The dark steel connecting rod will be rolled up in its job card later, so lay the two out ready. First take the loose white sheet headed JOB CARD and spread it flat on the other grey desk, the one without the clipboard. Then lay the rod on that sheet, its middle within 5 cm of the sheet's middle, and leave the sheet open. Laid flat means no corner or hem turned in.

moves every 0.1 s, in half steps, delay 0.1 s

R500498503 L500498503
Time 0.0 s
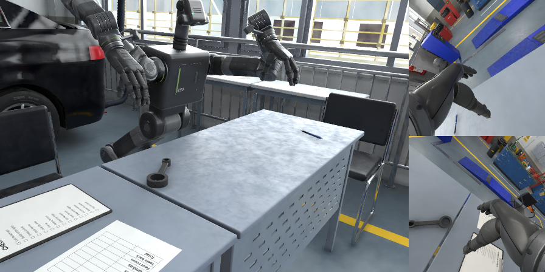C519 R450554492500600500578500438096t515488623i521606624m504606625r487607622l472604602e389489570 L568546553500600500422500562096t515512623i521394624m504394625r487393622l472396602e574545627

R501504502 L501506502
R503520500e504522495 L503524500e508520497
R503540500501500502500e504546495 L504544499501500502500e518536497
R503554500e501564494 L504558499e523542497
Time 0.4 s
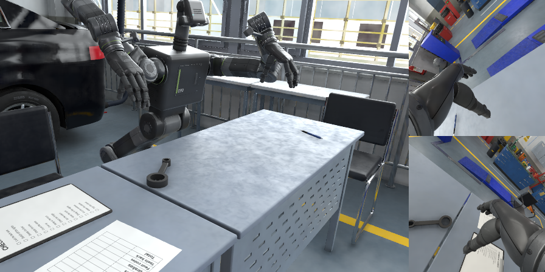C519 R450557492500600500578500438096t515488623i521606624m504606625r487607622l472604602e389490569 L568550553500600500422500562096t515512623i521394624m504394625r487393622l472396602e574546627

R503550500e496566498 L503552500e524536499
R500542503e494566499 L500542503e523532500
R496536505e492568503 L498532507e522526499
R496524505e493568508 L495520506e518518494
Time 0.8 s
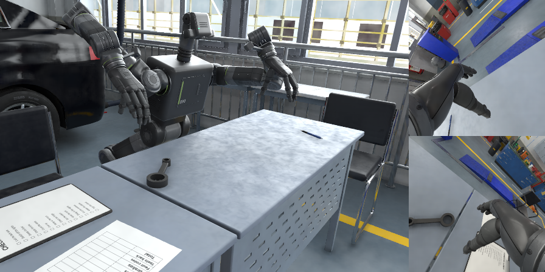C519 R450568492499600501578501438096t515488623i521606624m504606625r487607622l472604602e389503569 L568561552499600501422499562096t515512623i521394624m504394625r487393622l472396602e579555626

R496508508499500498500e495550509 L495506506499500498500e511508494
L496494505
hold
hold
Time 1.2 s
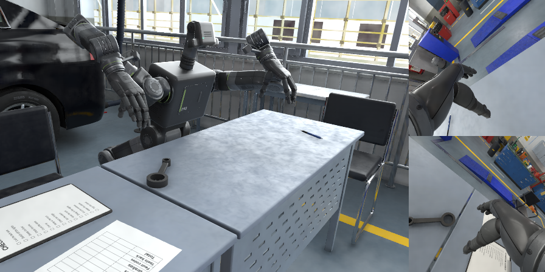C519 R450570492500600500578500438096t515488623i521606624m504606625r487607622l472604602e388513571 L568562553500600500422500562096t515512623i521394624m504394625r487393622l472396602e582557626

hold
R501514489
R500526474500502500500
R503548458500506500500 L500498503
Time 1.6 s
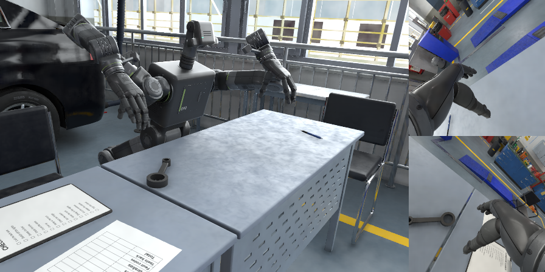C519 R450572491500600501578500437096t515488623i521606624m504606625r487607622l472604602e388513570 L568562553500600500422500562096t515512623i521394624m504394625r487393622l472396602e582557626

R506562445500508500500
R509572430500508500500
R509572417499510498500
R509568407500512497500e522538407
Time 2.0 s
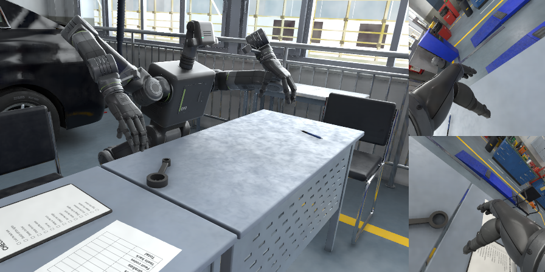C519 R451585478500600501575501433096t515488623i521606624m504606625r487607622l472604602e391514557 L568562553500600500422500562096t515512623i521394624m504394625r487393622l472396602e582557626

R506560402500512497500e525546408
R507552398499512496500e534542410
R508542395499512496500e540544414
R510532391501514494500
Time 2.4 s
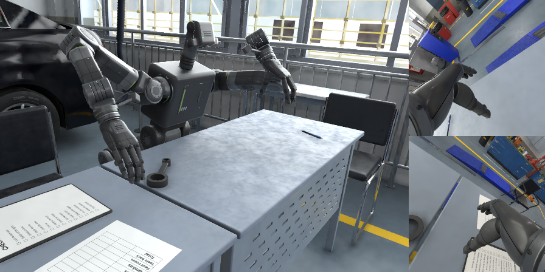C519 R453598457503600503569500427096t515488623i521606624m504606625r487607622l472604602e397522539 L568562553500600500422500562096t515512623i521394624m504394625r487393622l472396602e582557626

R509524390501514494500
R507522398501512494500
R507520411501510494500
R505518421501510494500
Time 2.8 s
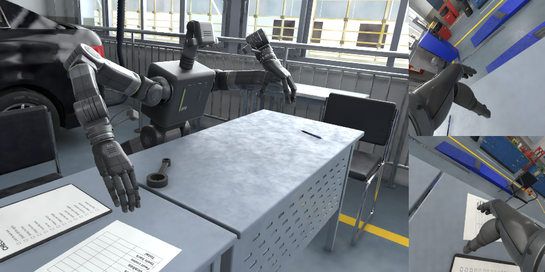C519 R455604435507600505562499422096t515488623i521606624m504606625r487607622l472604602e406535522 L568562553500600500422500562096t515512623i521394624m504394625r487393622l472396602e582557626

R502516428499510496500
R503514435499510496500
R504510446499508496500
R505506461
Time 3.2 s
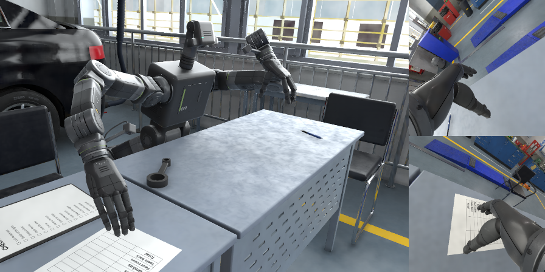C519 R455608420510599505556499417096t515488623i521606624m504606625r487607622l472604602e417546512 L568562553500600500422500562096t515512623i521394624m504394625r487393622l472396602e582557626

R504502479499502498500
hold
hold
R501494504
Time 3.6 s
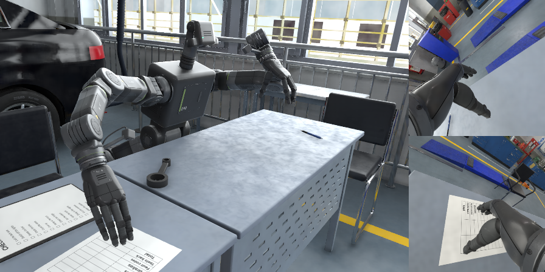C519 R456610416511599505555498417096t515488623i521606624m504606625r487607622l472604602e424551508 L568562553500600500422500562096t515512623i521394624m504394625r487393622l472396602e582557626

hold
R501498504
R501508504 L507498512e507492512
R501522504 L516498523e516486528
R500534503 L531498540e527478552
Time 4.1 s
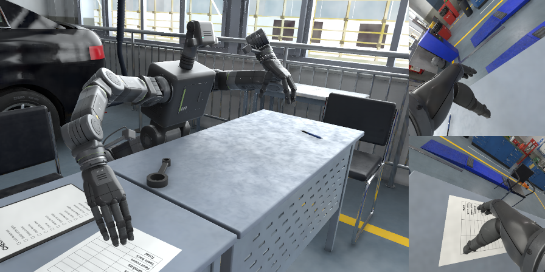C519 R456610415511599505555498417096t515488623i521606624m504606625r487607622l472604602e425551508 L568563554500600501422500563096t515512623i521394624m504394625r487393622l472396602e582556627

R497540500 L539500551e531474567
R496536501 L544496554e530468575
R497528502 L540498552e525468574
R501518504 L532498541e516478556
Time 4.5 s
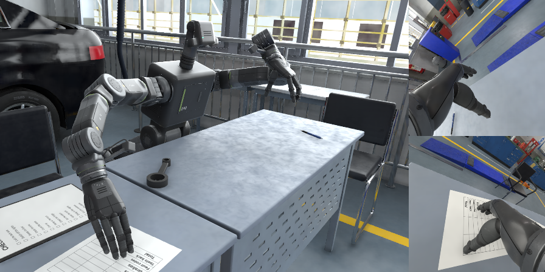C519 R456618415511599505555498417096t515488623i521606624m504606625r487607622l472604602e426556507 L575563562500600500422500562096t515512623i521394624m504394625r487393622l472396602e589551640

R501512504 L520496530e508484537
R506508511 L509498515
R511504517 L503500508
R522502531 L500498503
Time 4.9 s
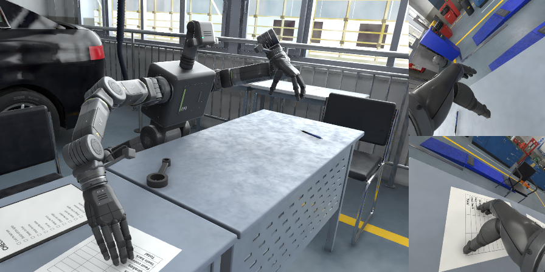C519 R456622415511599504555497417096t515488623i521606624m504607625r487607622l472604602e425557507 L580563568500600500422500562096t515512623i521394624m504394625r487393622l472396602e591547650

R530502542e479462516
R540500555502502499500e479454516
R546500563m501498501e486448518
R552502571e499442518
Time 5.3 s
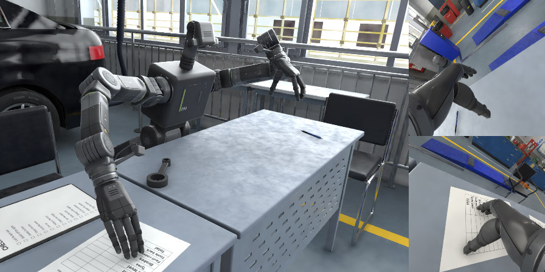C519 R462622422512599504555497416096t514488623i521606624m504607625r487607622l472604602e421549510 L580563569500600500422500562096t515512623i521394624m504394625r487393622l472396602e591548650

R554504577501502502500t501500500e522430519
R554504580e537428519
R553504583e547430519
R550502578503502500500t502500500e545442519
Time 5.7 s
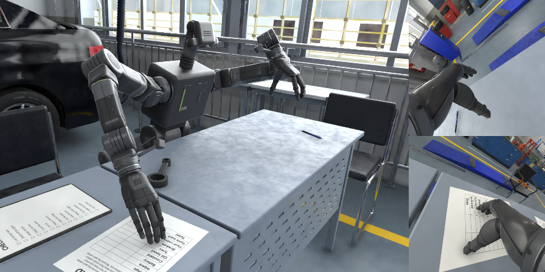C519 R473622436512599503553497415096t515487623i521606624m504607625r487607622l472604602e424535514 L580563569500600500422500562096t515512623i521394624m504394625r487393622l472396602e591547650

R542500571m500497500e539454518
R535498559504502502500e537464515
R529496548508500504500m500497501
R529496541509500505500t500501500
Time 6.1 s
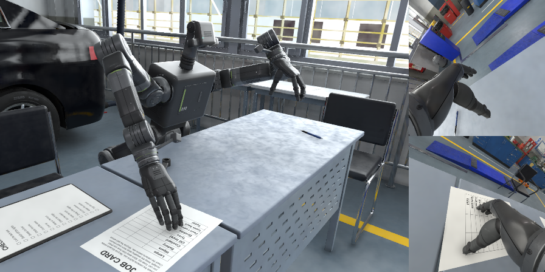C519 R482622449511599504552497415096t516487623i521606624m504607625r487607622l472604602e431525518 L580563568500600500422500562096t515512623i521394624m504394625r487393622l472396602e591548649

R526496538509500505500t499500500
R525498536
R524500537t499500500
R525504539496500495500
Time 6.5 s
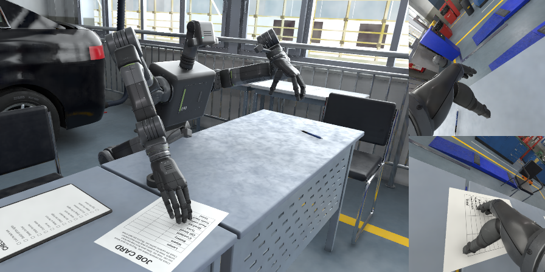C519 R488621457508599508552503414096t516487623i521606624m504607625r487607622l472604602e439519520 L580563569500600500422500562096t515512623i521394624m504394625r487393622l472396602e591547649

R525506539491502492500m501497501
R524504537488502491500
R524498537490502493500e492498503
R526498540m500499500e497498502
